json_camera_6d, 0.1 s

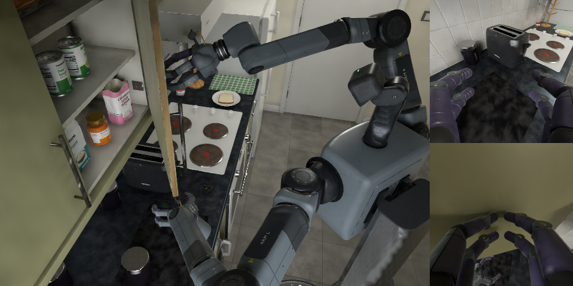R -153 -203 1000, -89 37 25, -6 -66 75, 10, tips 22 -14 176, 22 14 176, -22 15 176, -22 -15 176. L -171 256 1308, -41 -12 90, 88 -31 36, 116, tips 22 68 176, 22 -68 176, -22 -68 176, -22 68 176. Camera 1278, 0 -75 -66
{"right": {"position": [-0.153, -0.203, 1.000], "rotation": [-0.442, -0.657, -0.611, -0.062, -0.657, 0.752], "gripper": 0.010, "thumb": [0.022, -0.014, 0.176], "index": [0.022, 0.014, 0.176], "middle": [-0.022, 0.015, 0.176], "ring": [-0.022, -0.015, 0.176]}, "left": {"position": [-0.171, 0.256, 1.308], "rotation": [-0.235, -0.943, -0.237, 0.880, -0.309, 0.359], "gripper": 0.116, "thumb": [0.022, 0.068, 0.176], "index": [0.022, -0.068, 0.176], "middle": [-0.022, -0.068, 0.176], "ring": [-0.022, 0.068, 0.176]}}

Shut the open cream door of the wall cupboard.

{"right": {"position": [-0.195, -0.195, 0.991], "rotation": [-0.410, -0.663, -0.626, -0.080, -0.658, 0.749], "gripper": 0.011, "thumb": [0.023, -0.016, 0.177], "index": [0.022, 0.015, 0.176], "middle": [-0.022, 0.015, 0.176], "ring": [-0.022, -0.015, 0.176]}, "left": {"position": [-0.171, 0.255, 1.308], "rotation": [-0.234, -0.943, -0.236, 0.881, -0.309, 0.359], "gripper": 0.116, "thumb": [0.022, 0.068, 0.176], "index": [0.022, -0.068, 0.176], "middle": [-0.022, -0.068, 0.176], "ring": [-0.022, 0.068, 0.176]}}
